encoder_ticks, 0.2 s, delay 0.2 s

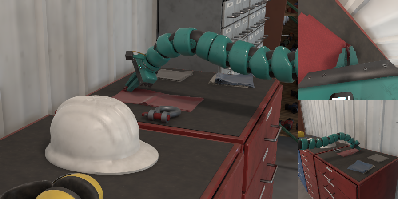R joints 78 27 -12 6 -9 -20 120, 533 -922 23, 34 -60 -72, -2 -77 64, 10. Torso joints 871. Camera 1074 579 458, -36 -89 -29, -93 38 1
2931,2353,1910,2111,1948,1821,3413,10,871

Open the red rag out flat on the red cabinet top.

2930,2355,1910,2112,1950,1818,3413,24,871
